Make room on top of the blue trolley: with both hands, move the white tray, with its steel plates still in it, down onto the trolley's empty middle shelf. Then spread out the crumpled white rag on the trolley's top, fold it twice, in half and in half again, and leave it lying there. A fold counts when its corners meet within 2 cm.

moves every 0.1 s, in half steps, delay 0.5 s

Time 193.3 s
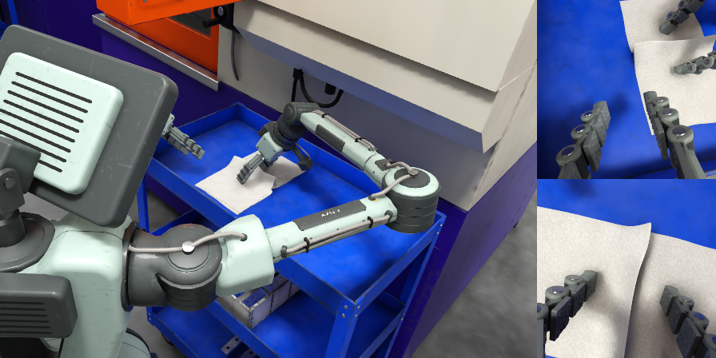C536 R505674498464588531565500576078e563612402 L466661497557576532572474435040e359644445

hold
hold
hold
hold
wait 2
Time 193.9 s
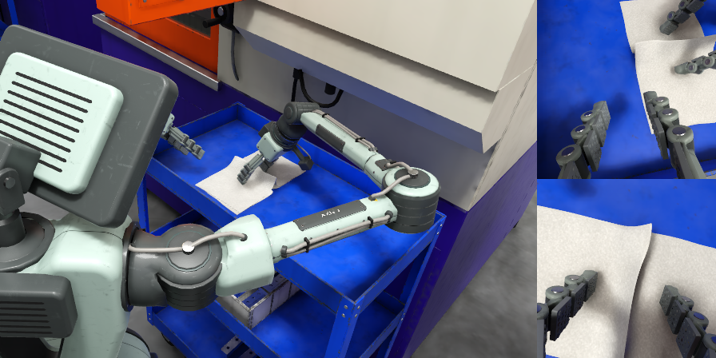C536 R505674498464588531565500576078e563612402 L466661497557576532572474435040e359644445

R502510499501500497490
R504510498
R504510500500500500490
R504510500499500498490
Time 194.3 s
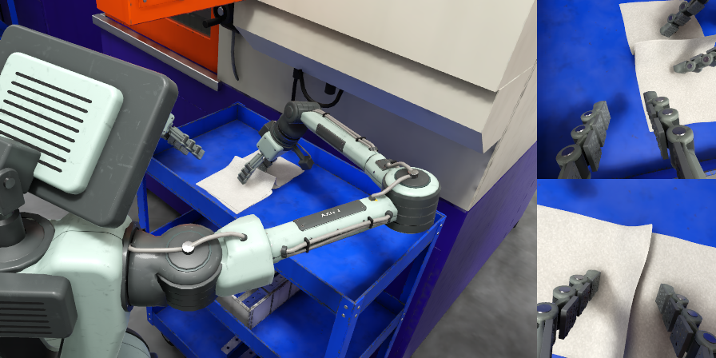C536 R505674497464588530565500576069e563612402 L466661497557576532572474435040e359644445

R504510500501502497490
R504510498501500497490
R505508497501500497490
R504508500501500497490
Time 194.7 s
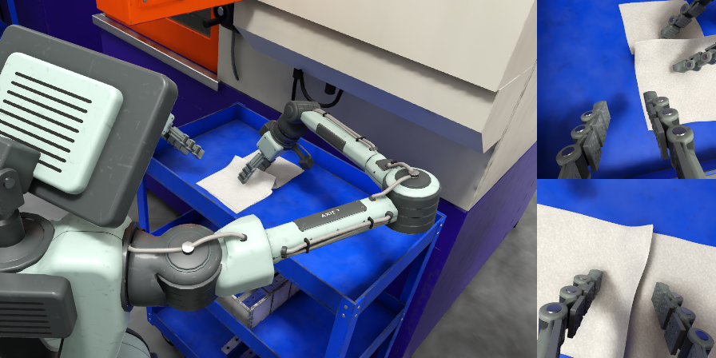C536 R505673497464588531564500576059e563612402 L466660497557576532572474435040e359644445

R503508501501500497490
R502506499499500498490
R502502499499500498490
R503500501500500500490
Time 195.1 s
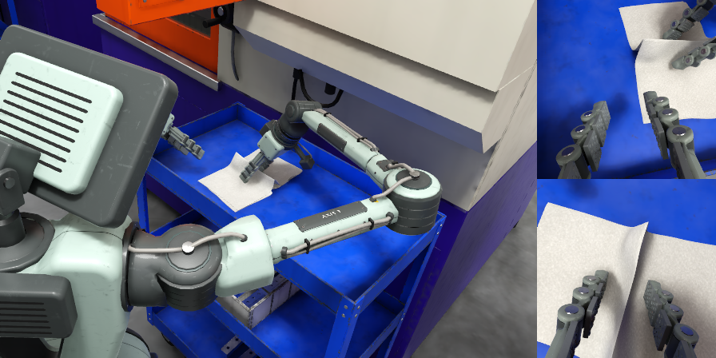C536 R505673497463588531565500576040e564612402 L466661497557576532572474435040e359644445

R500496500500500500490
R500496500502500499493
R498496501502500499495
hold
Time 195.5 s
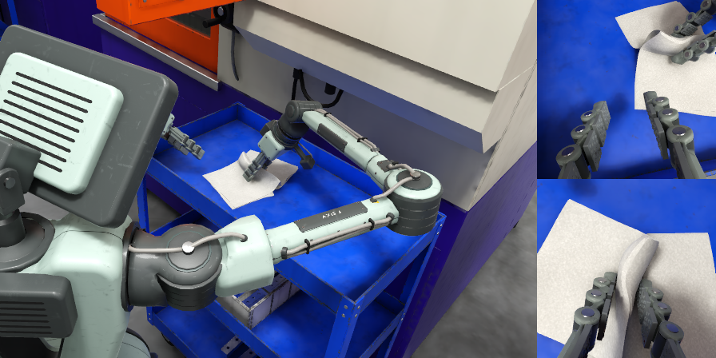C536 R506673497464588531565500576022e564612401 L466661497557576532572474435040e359644445

hold
hold
R502488499500502500500
R504476498500506500490
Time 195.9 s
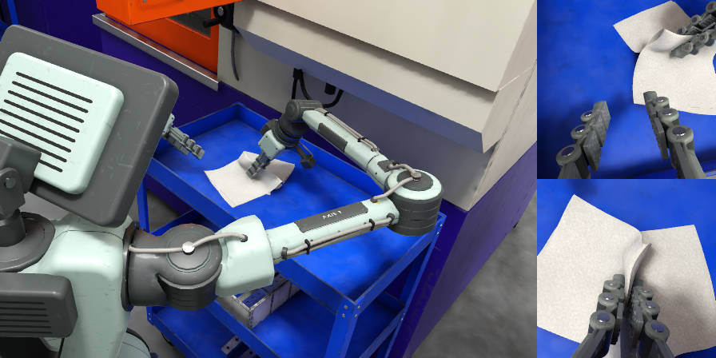C536 R506672497464588531565499576004e564612401 L466661497557576532572474435040e359644445

R504472498498508501500
R503472496498506501500
R504472495500506500500
R505472497500506500500
R504472498500506500500
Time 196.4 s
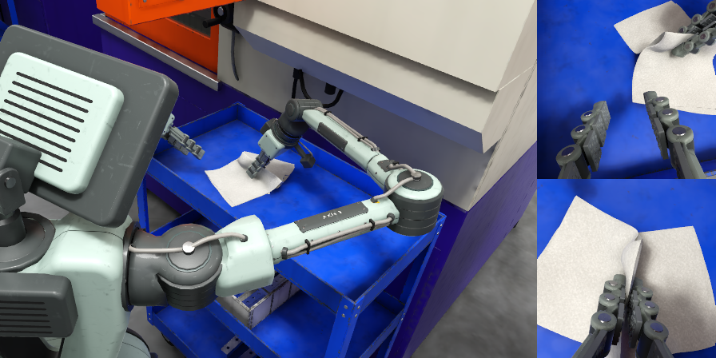C536 R506670497465588532566499575004e564612400 L466661497556576532572474435040e359644445

R501476497498506501500
R501486497498504501500
R500496500500502500500
R500500500
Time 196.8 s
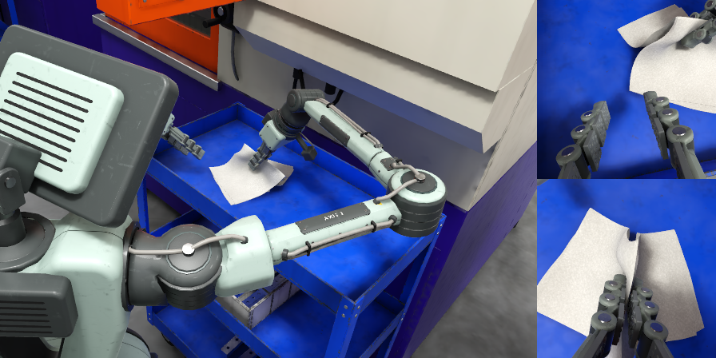C536 R507665496466588533569500572004e564611399 L466661497557576532572474435040e359644445

hold
hold
hold
R498488496499504498500e499488498
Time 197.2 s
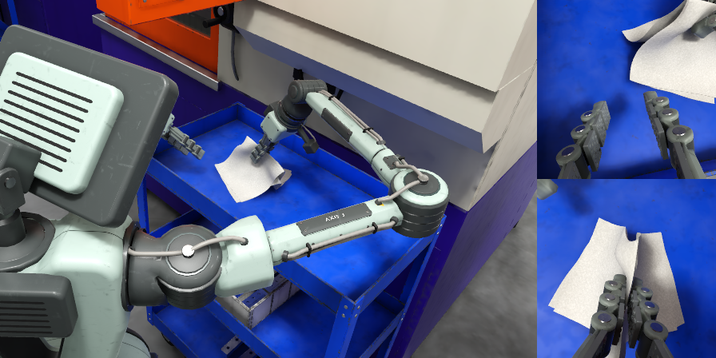C536 R507660495467588534572500569004e565610398 L466661497557576532572474435040e359644445

R496474493496508497500
R495468491496508497500
R495472491496508497500
R494474489496510497500
R493472490495510496500
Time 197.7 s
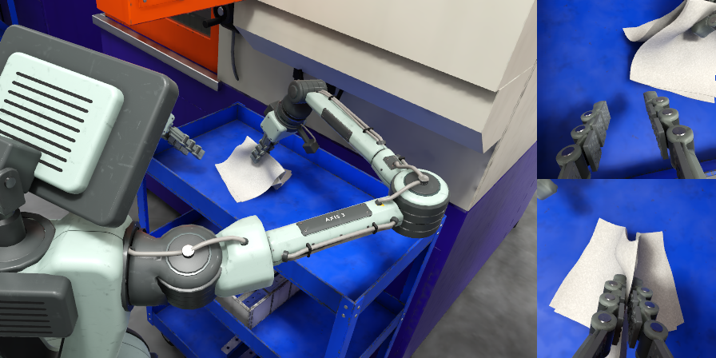C536 R507660495467588534572500569004e565610398 L466661497556576532572474435040e359644445

R494472492495510496500
R494472489494510497500
R494472488494512497500
R492474489494512497500
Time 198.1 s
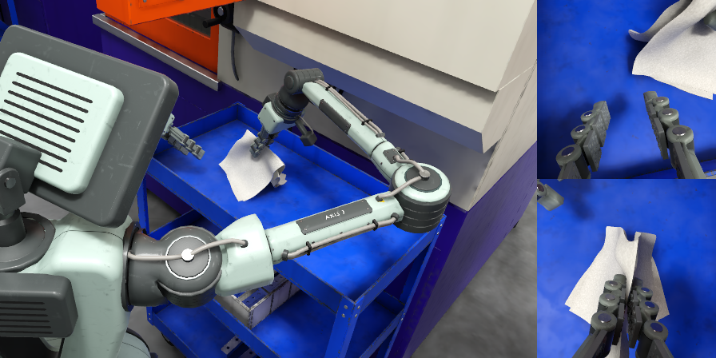C536 R506654493471590534576500565004e564608398 L466661497556576532572474435040e359644445

R493474490494512497500
R493474490494512497500
R496484493
R499496498499502498500
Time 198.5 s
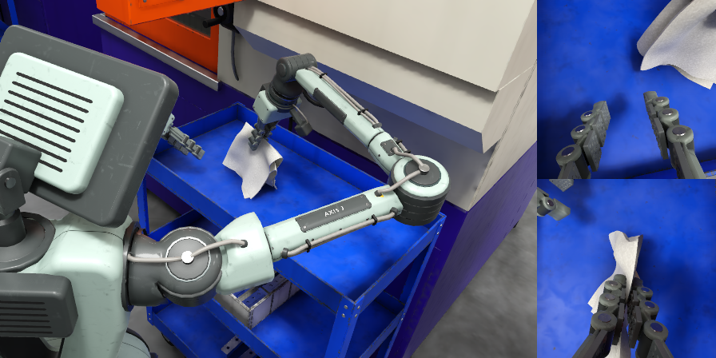C536 R505647491477592533581500558004e563605400 L466661497556576532572474435040e359644445

hold
hold
hold
hold
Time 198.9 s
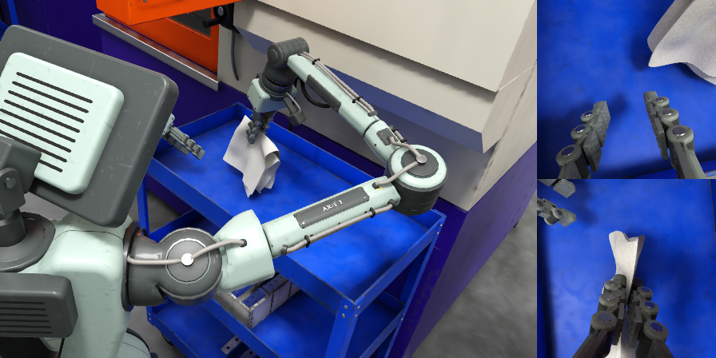C536 R503641489482594530587500550004e562602402 L466661497556576532572474435040e359644445

hold
hold
hold
hold
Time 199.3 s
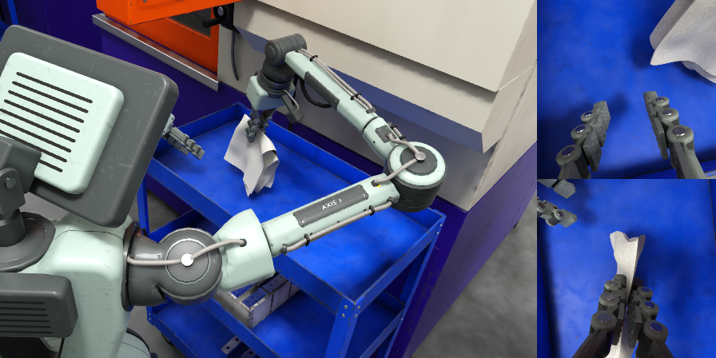C536 R503641488483594530587500549004e561601402 L466661497556576532572474435040e359644445

R500498500500502500500
R498498505498516501500
R494496510496528502500e489480513
R493496513495534503500
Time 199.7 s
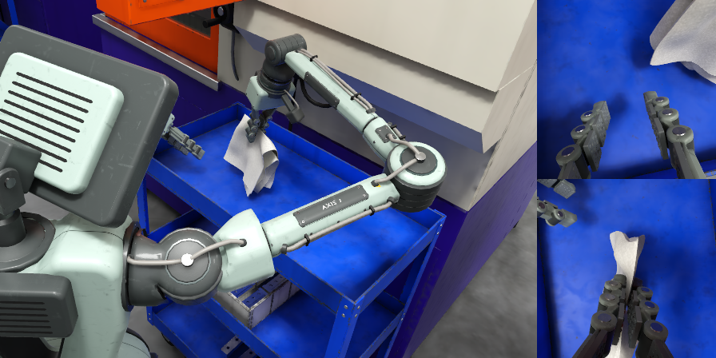C536 R503641488483594530587500549004e561601402 L466661497556576532572474435040e359644445

R496494513496536502500
R496496513496536502500
R495496512496534502500
R495496512495534503500
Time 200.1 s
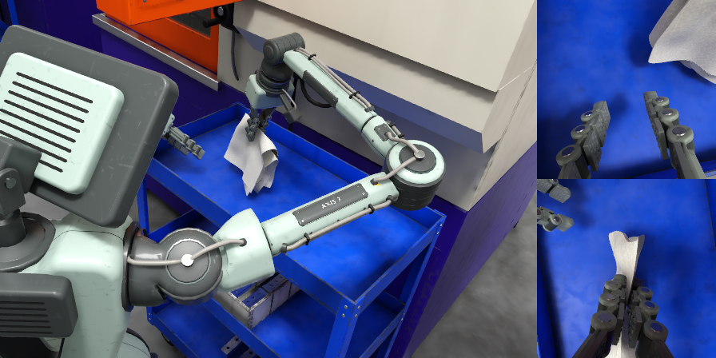C536 R503641489485594530591501542004e561601403 L466661497556576532572474435040e359644445

R495496512496536505500
R495496512497536504500
R496496513500534504500e486482512
R498498513498534505500
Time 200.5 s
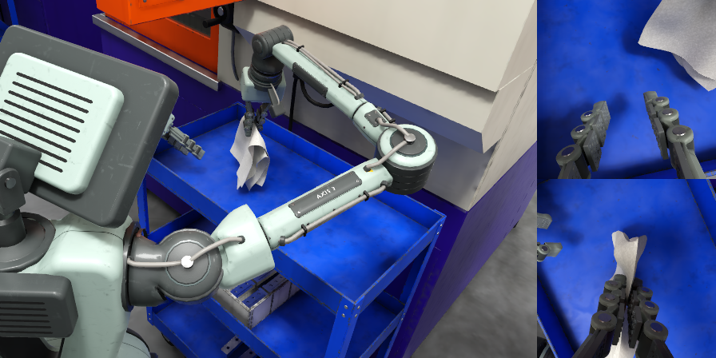C536 R501639492492595530599504516004e558597406 L466661497556576532572474435040e359644445

R498498513499534507500
R498500513499534507500
R498498513500534509500
R498498513500534509500
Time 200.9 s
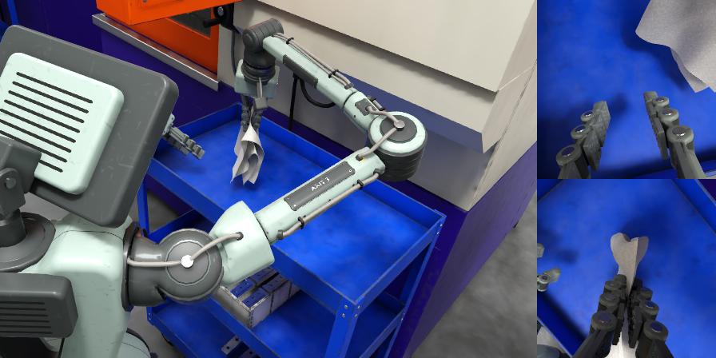C536 R500639495497596529599507485004e554593411 L466661497556576532572474435040e359644445

R499500512502532508500
R503502510502530508500
R505504506503526510500
R511506499503520510500
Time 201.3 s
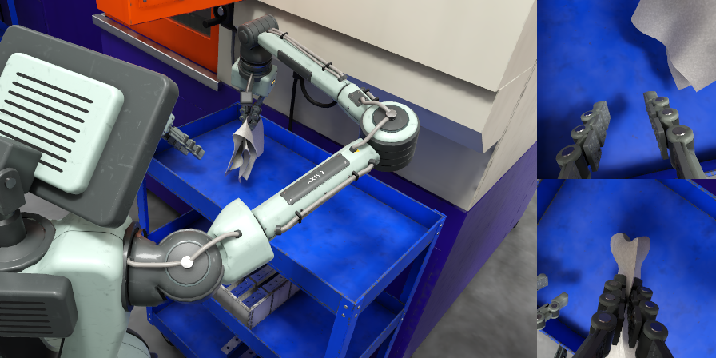C536 R500638498500596529592512463004e552591413 L466661497556576532572474435040e359644445

R517510493505514509500e518506477
R522512491506510511500
R527514486506506512500
R531518482508502511500
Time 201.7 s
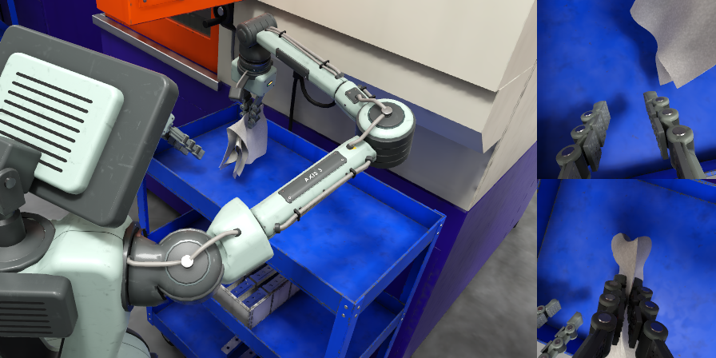C536 R500638500500596530580518442004e551591415 L466661497556576532572474435040e359644445

R533518481507500510500
R531518482507500510500
R530518480507498510500
R528520481507498510500
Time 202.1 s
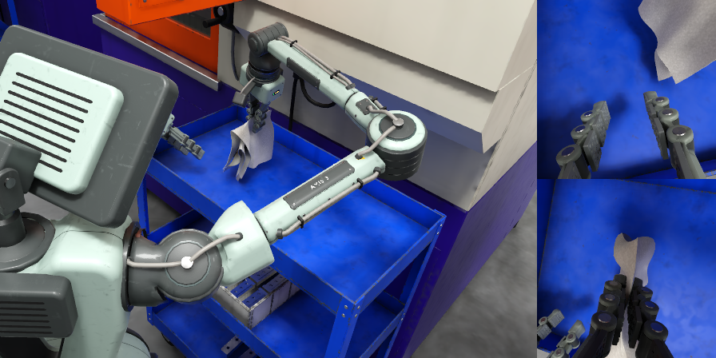C536 R504641499496594533571526435004e555593410 L466661497557576532572474435040e359645445

R527522483507500510500
R527522483507500510500
R525522483508500511500
R524522485508500511500
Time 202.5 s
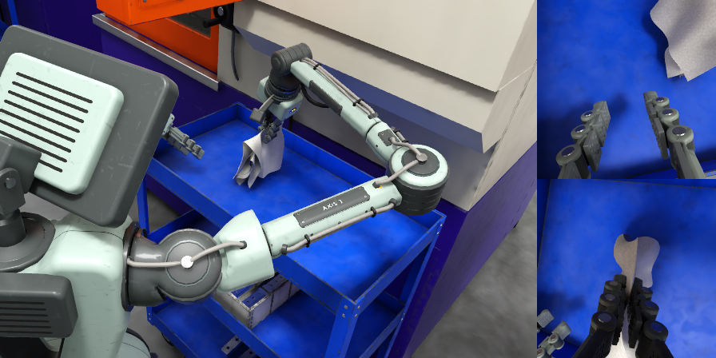C536 R511645494488591539569536437004e562601400 L466661497557576532572474435040e359645445

R524524485507500510500
R525524483507500510500
R525524483507500510500
R524524485507498510500
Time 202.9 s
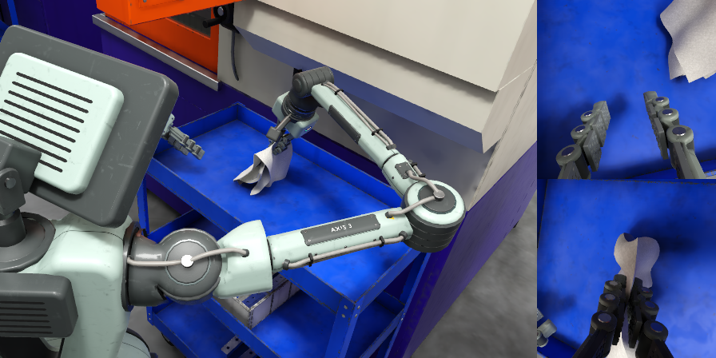C536 R517650490481587545566545440004e567609390 L466661497557576532572474435040e359645445

R522524486507498510500
R520522487507500510500
R519522488509500509500
R519522488508500507500
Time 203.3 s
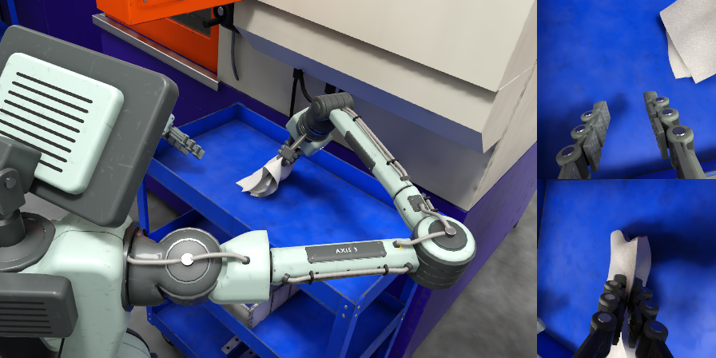C536 R523655487474583550562554443004e570617380 L466661497557576532572474435040e359645445

R519522488506500508500
R517522489507500510500
R517522489507500510500e496526471
R517520489507500510500
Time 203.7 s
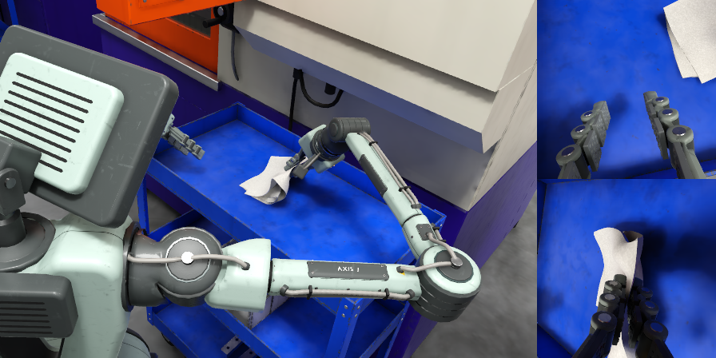C536 R528660484468577555558561447004e571623371 L466661497557576532572474435040e359645445

R517518489508500507500
R517520489507500505500
R517518489505502506500
R516512487504500507500
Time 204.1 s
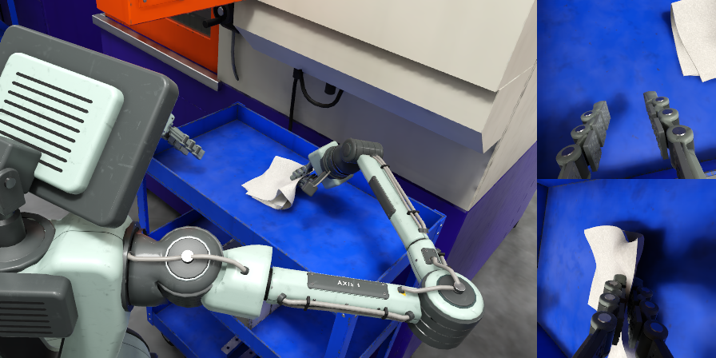C536 R532665481463572559554568451004e571628363 L466661497557576532572474435040e359645445

R516510487505500504500
R514510488
R512508489501500502500
R508506494
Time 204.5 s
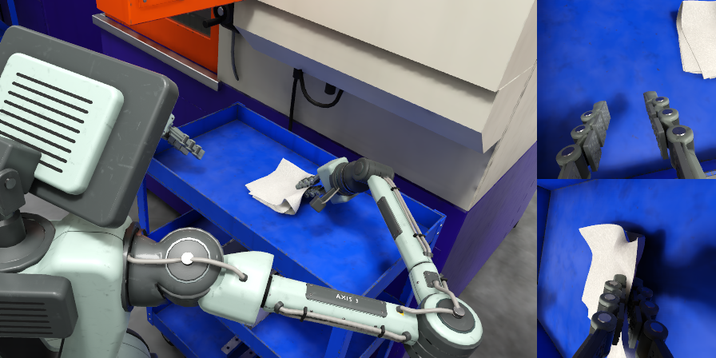C536 R535670479459566563550574455004e570632356 L466661497557576532572474435040e359645445

hold
hold
R502500499500500500520
hold
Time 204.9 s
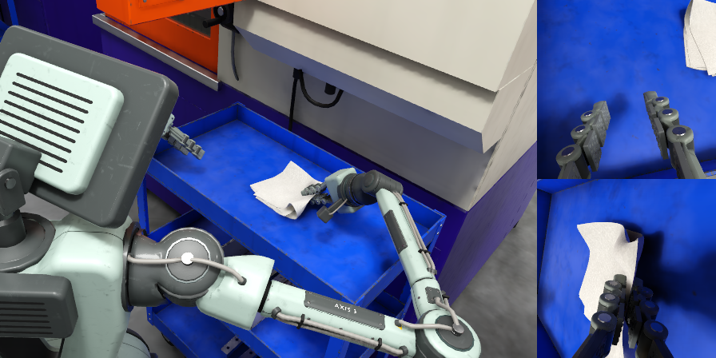C536 R539672476458563565548576457004e568635352 L466661497557576532572474435040e359645445

R502496499
R502492499
R502490499
hold
R500498500
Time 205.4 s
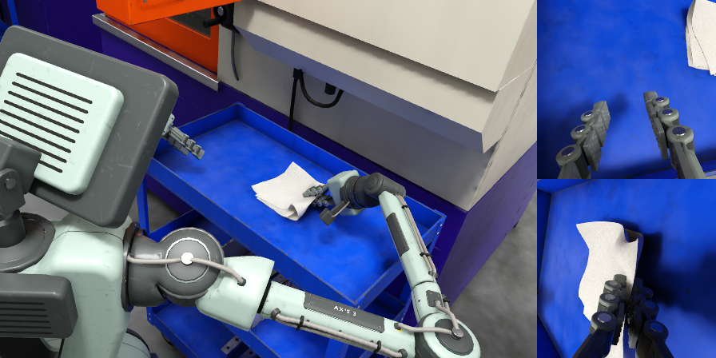C536 R539672476457563565547577457004e568636351 L466661497557576532572474435040e359645445

R501498497
R509496491
R517498485
R520500483
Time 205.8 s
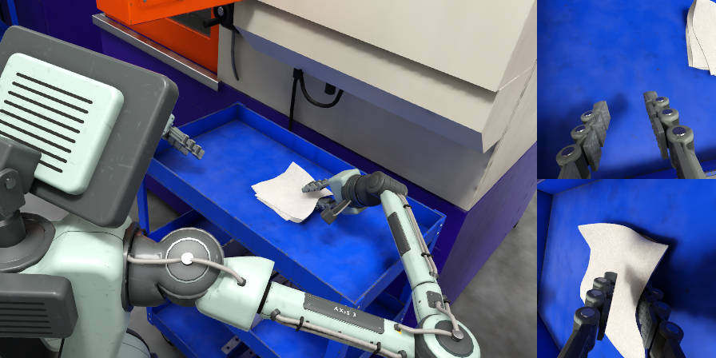C536 R540671475457563565547577457024e568636350 L466661497557576532572474435040e359645445

R521500480
R521498480e492516484
R523498479e492516484
R522498482e493510483
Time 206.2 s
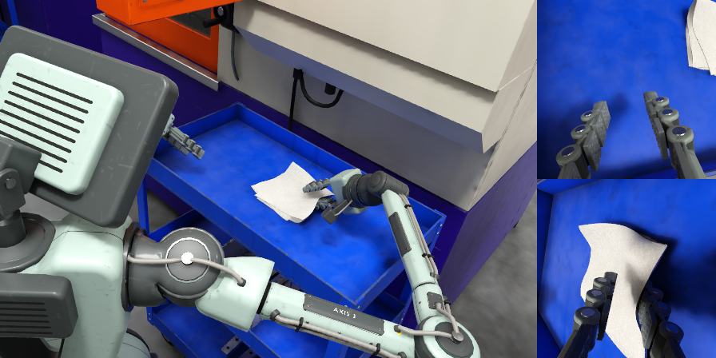C536 R541670474457563565547577457024e568637350 L466661497557576532572474435040e359645445

R521498480e494506485
R519494481498498496500e495508491
R518488479495498496500e497504495
R516478478494498492500
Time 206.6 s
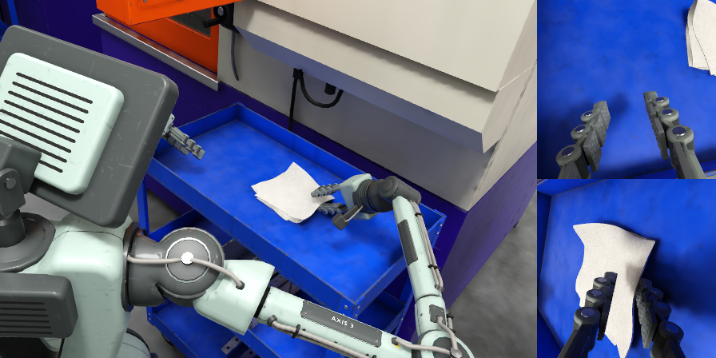C536 R545670470457563565547577457024e566639346 L466661497557576532572474435040e359644445

R511468478491496487500
R507460478489494483500
R506460481489496483500
R504476487493498490500
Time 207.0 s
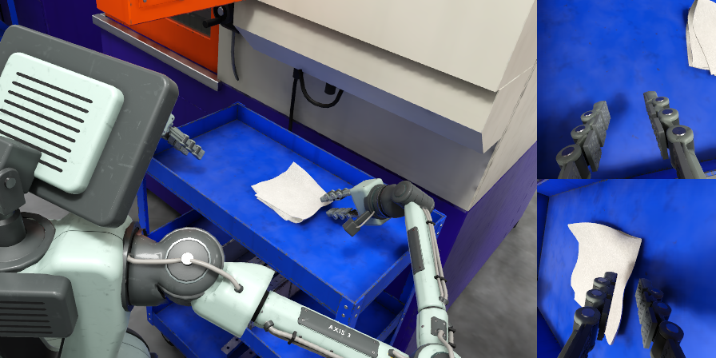C536 R550669465458564564548576457024e565641342 L466661497557576532572474435040e359645445

R501492497498498496500
hold
hold
R500500500
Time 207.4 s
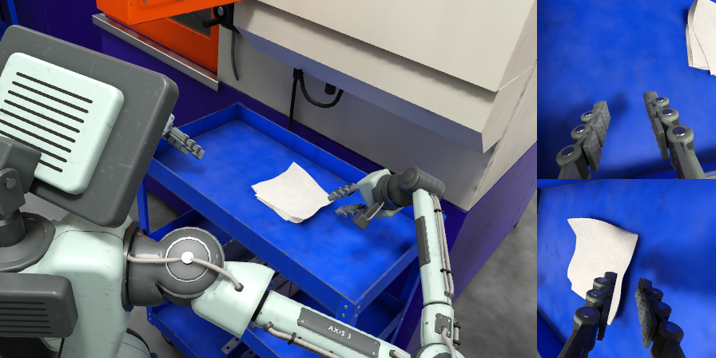C536 R553662460462571559556569454024e565639342 L466661497557576532572474435040e359645445

hold
R486502503494500497540
R462504509481502490540
R445506515472502485540
